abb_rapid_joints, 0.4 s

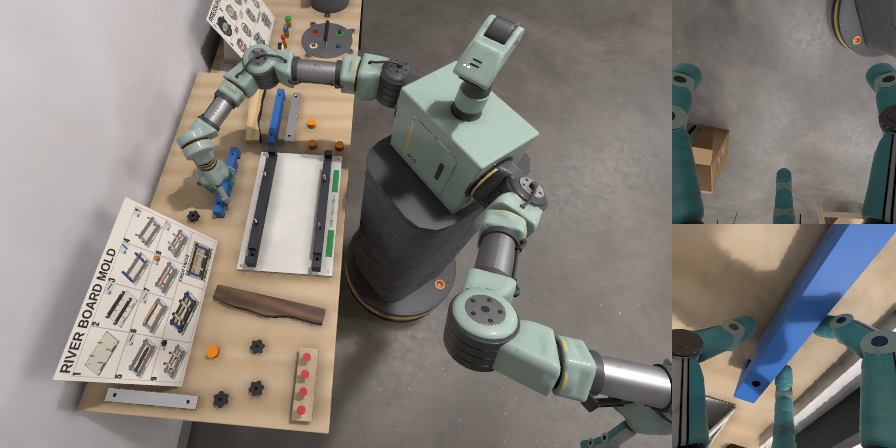R joints 93 47 -109 72 -108 89 34, 573 -383 40, 0 0 -100, -80 60 0, 56, tips 0 -36 146, 31 18 147, -31 18 146. L joints 112 20 63 106 20 126 92, 186 580 312, 0 0 -100, 0 -100 0, 142, tips 0 82 147, 71 -41 147, -71 -41 147. Torso joints 380. Base. Camera 564 320 1002, -22 -37 -90, -84 54 -1
T_ROB_R: MoveAbsJ [93.0,46.8,-109.1,71.6,-108.5,88.8,34.1], vmax, fine, tool0;
T_ROB_R: g_MoveTo 55.7;
T_ROB_R: Set_thumb [0.0,-35.9,146.4];
T_ROB_R: Set_index [30.8,18.2,146.6];
T_ROB_R: Set_middle [-31.1,17.8,146.4];
T_ROB_L: MoveAbsJ [112.3,19.5,63.4,106.1,19.7,126.2,92.3], vmax, fine, tool0;
T_ROB_L: g_MoveTo 142.1;
T_ROB_L: Set_thumb [0.0,82.0,146.6];
T_ROB_L: Set_index [71.1,-41.0,146.5];
T_ROB_L: Set_middle [-71.1,-41.0,146.5];
Set_torso [380.1];
Set_base [0.0,0.0,0.0];

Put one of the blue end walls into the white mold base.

T_ROB_R: MoveAbsJ [92.2,46.9,-108.9,71.6,-108.6,87.9,35.0], vmax, fine, tool0;
T_ROB_R: g_MoveTo 55.8;
T_ROB_R: Set_thumb [0.0,-36.4,146.3];
T_ROB_R: Set_index [30.7,17.7,146.5];
T_ROB_R: Set_middle [-30.7,17.9,146.5];
